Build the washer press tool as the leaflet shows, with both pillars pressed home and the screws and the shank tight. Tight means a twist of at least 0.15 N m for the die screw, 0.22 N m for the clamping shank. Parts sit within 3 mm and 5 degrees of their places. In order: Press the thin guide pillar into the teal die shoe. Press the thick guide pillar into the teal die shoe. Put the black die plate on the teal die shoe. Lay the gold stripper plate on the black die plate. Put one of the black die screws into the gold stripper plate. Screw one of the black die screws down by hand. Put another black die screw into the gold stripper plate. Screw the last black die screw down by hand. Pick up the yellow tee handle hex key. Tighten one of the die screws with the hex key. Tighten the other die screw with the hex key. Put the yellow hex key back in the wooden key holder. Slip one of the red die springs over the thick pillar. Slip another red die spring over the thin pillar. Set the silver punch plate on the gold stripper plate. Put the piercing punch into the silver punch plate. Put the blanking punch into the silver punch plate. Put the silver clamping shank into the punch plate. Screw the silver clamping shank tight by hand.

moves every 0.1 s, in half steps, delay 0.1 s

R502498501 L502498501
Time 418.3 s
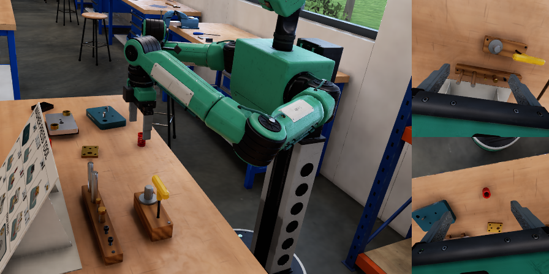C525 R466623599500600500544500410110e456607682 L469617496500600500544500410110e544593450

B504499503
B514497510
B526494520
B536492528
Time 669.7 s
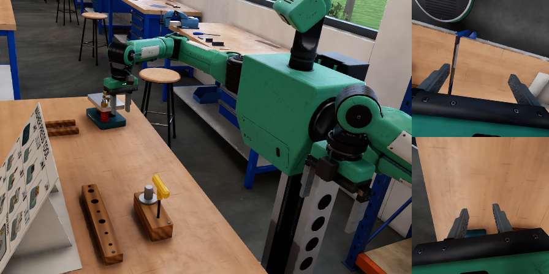C525 R444641574501600502423502436045e480595658 L572609406500600500550500413110e655592386

R545500403e436504437
R545500401500498500500e431504427
R541496397498498500500e432504417
R540492395498496500500e434502411
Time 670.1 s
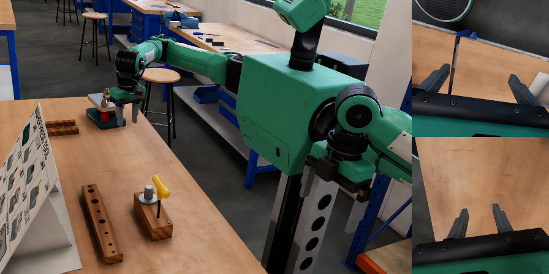C525 R454641548501600501424501434045e465596642 L572609406500600500550500413110e655593386

R541492397e437500401
R543496399498498500500e443498398
R546494395498498500500e450502390
R546494391498496500500e454500380
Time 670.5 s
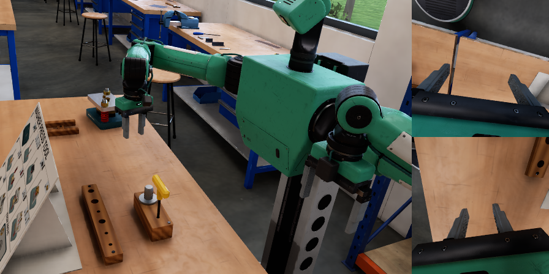C525 R463640528501600501426501433045e452596619 L572609406500600500550500414110e654593386

R542498395
R539502399498498502500
R539504397498498502500
R540508395498496500500
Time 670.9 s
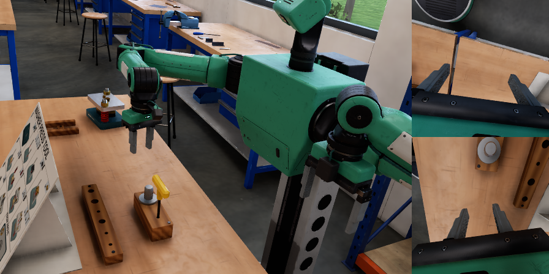C525 R472641504500600501427500432045e446596592 L573609405500600500550500413110e655593386

R537514404
R532522422
R521536451498498502500
R512546477
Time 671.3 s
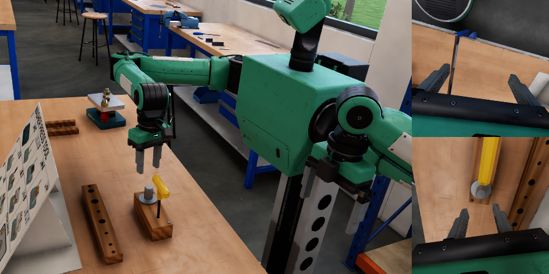C525 R479646486500600501428500430045e446599573 L573609405500600500550500413110e655593386

R504538494
R500524502
R500510502
hold
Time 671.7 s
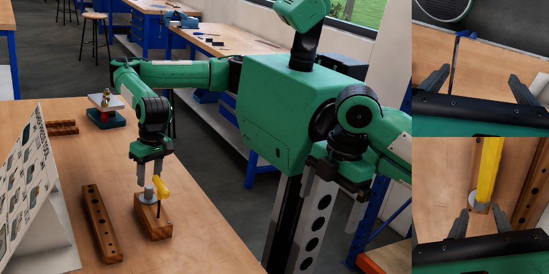C525 R479653485500600500428500430045e446603572 L573609406500600500550500413110e655592386

hold
R500498504
hold
hold
